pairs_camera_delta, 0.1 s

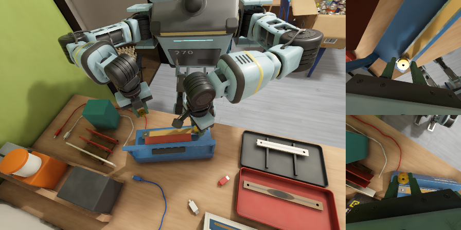R -120 -11 624, 11 55 82, 91 -40 14, 27. L 91 49 593, 11 55 83, -46 -71 54, 40. Camera 624, -11 -55 -82

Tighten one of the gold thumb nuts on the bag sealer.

R: position x=+0 y=+0 z=-1 rotation rx=-0.1 ry=+0.1 rz=+0.1 grip=-10 | L: position x=+0 y=-1 z=-1 rotation rx=-0.1 ry=-0.6 rz=-0.8
